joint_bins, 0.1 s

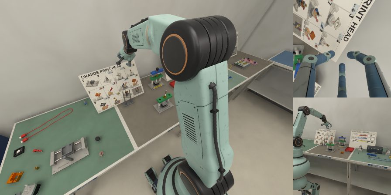R joints 4 16 83 0 27 -1, 679 -43 320, 70 -5 -71, 71 -1 71, 36, tips 0 -30 147, 21 12 147, -20 12 147. Torso joints 255. Base. Head -31 48. Camera 41 170 652, 57 -34 -74, -52 -86 0

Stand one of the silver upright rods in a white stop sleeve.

124 131 123 127 147 115 44 128 130 126 123 125 125 133 125 125 128 128 128 128 128 128
